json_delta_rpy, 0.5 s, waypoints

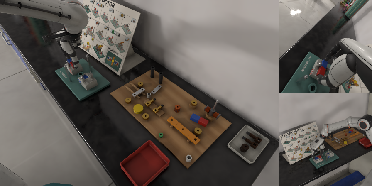R 667 116 72, 0 1 -100, 37 93 1, 36, tips 21 27 177, 21 105 178, 9 64 89, -14 60 80, -31 59 72. Base. Camera 185 -518 606, 60 33 -73, 47 -88 -1

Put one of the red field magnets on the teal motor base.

{"arm": {"position": {"x": 0.0, "y": -0.1, "z": -5.1}, "rotation": {"roll": 0.0, "pitch": -0.1, "yaw": 0.0}, "grip": 0.15, "thumb": {"thumb_x": 2.3, "thumb_y": 32.5, "thumb_z": -7.9}, "index": {"index_x": 4.0, "index_y": -32.0, "index_z": -7.9}, "middle": {"middle_x": 0.0, "middle_y": 0.0, "middle_z": -0.1}, "ring": {"ring_x": -0.2, "ring_y": 0.3, "ring_z": -0.1}, "little": {"little_x": 0.5, "little_y": 0.0, "little_z": -0.1}}, "base": {"forward": 0.2, "left": 0.7, "turn_left": 0.0}}
